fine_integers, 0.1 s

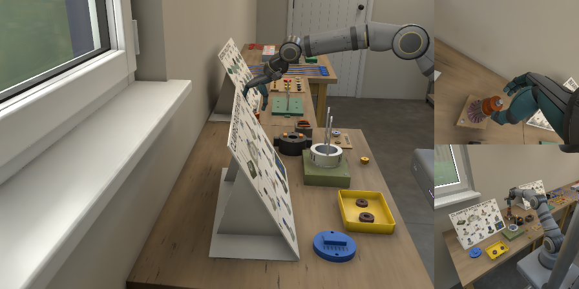R 666 -124 160, 0 0 -100, 93 -37 0, 46, tips 13 10 104, 17 68 105, 3 69 105. Base. Camera 572 1120 575, 16 -90 -40, -99 -17 -1
66575,-12379,15994,-25945,-17693,12,4623,1311,964,10391,1740,6822,10517,309,6872,10514,0,0,0

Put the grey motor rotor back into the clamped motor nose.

66593,-12335,13790,-25950,-17693,6,4634,1302,921,10474,1786,6860,10528,311,6891,10518,3,-7,-5
